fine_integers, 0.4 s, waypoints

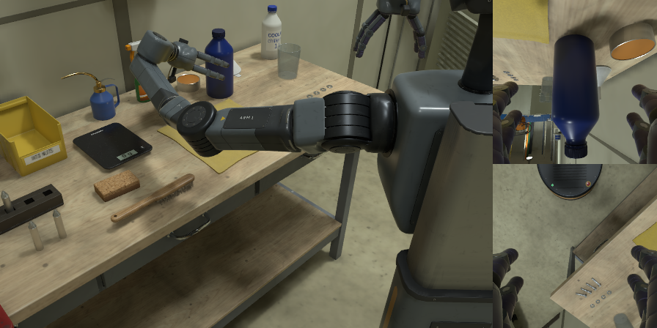R 534 34 1221, 0 0 -100, 0 100 0, 151, tips 22 -87 176, 22 87 176, -22 87 176, -22 -87 176. L 783 595 1056, 72 -47 -52, 56 82 4, 151, tips 22 88 176, 22 -88 176, -22 -88 176, -22 88 176. Camera -773 424 1755, 81 1 -59, 2 -100 1
53431,3366,122062,13,31399,-7,15130,2211,-8740,17601,2211,8719,17607,-2211,8719,17607,-2211,-8719,17607,78283,59533,105639,6520,20308,-3170,15130,2211,8760,17589,2211,-8768,17585,-2211,-8766,17586,-2211,8766,17586

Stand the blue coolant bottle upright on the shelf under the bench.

53382,3382,122076,7,31407,-1,15130,2211,-8739,17601,2211,8718,17607,-2211,8718,17607,-2211,-8718,17607,78873,59812,105625,5981,20300,-3386,15130,2211,8761,17588,2211,-8770,17584,-2211,-8770,17584,-2211,8769,17584
